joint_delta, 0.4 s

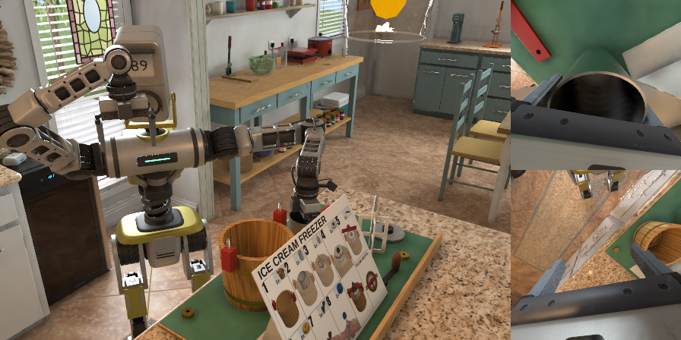R joints 131 26 -71 98 -43 116 -90, 267 -82 426, 0 0 -100, 0 100 0, 110. L joints 134 85 -133 118 -87 89 115, 344 382 118, 0 0 -100, 99 -13 0, 108. Torso joints 476. Base. Camera 1357 -123 824, -86 30 -41, 33 94 0

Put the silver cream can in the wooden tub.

L499500500500499498500460 B500500500
